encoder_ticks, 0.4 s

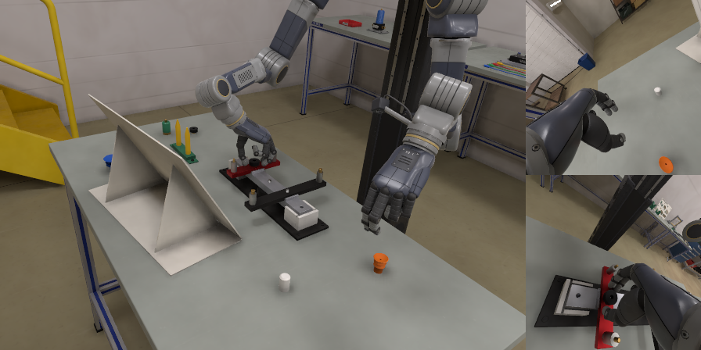R joints 10 32 -42 62 49 -112 -128, 381 -81 78, 0 0 -100, -94 35 0, 37, tips 14 21 124, 24 73 125, 6 72 125, -10 41 66, -22 39 59. L joints 70 12 -36 109 18 -83 -15, 422 398 195, 0 0 -100, -97 -24 0, 44, tips 15 -17 124, 23 -76 126, 6 -76 125, -10 -40 66, -21 -39 59. Torso joints 770. Base. Camera 962 792 635, -50 -71 -50, -83 55 5
2158,2417,1572,2757,2610,772,594,37,14,21,124,24,73,125,6,72,125,-10,41,66,-22,39,59,2847,2184,1634,3287,2255,1109,1880,44,15,-17,124,23,-76,126,6,-76,125,-10,-40,66,-21,-39,59,770,0,0,2048

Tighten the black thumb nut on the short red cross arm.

2161,2414,1575,2761,2610,773,603,28,15,25,124,24,69,125,6,67,125,-10,41,66,-21,39,59,2847,2184,1635,3287,2255,1109,1880,45,15,-18,124,24,-77,126,6,-77,125,-10,-40,66,-21,-39,58,770,0,0,2048
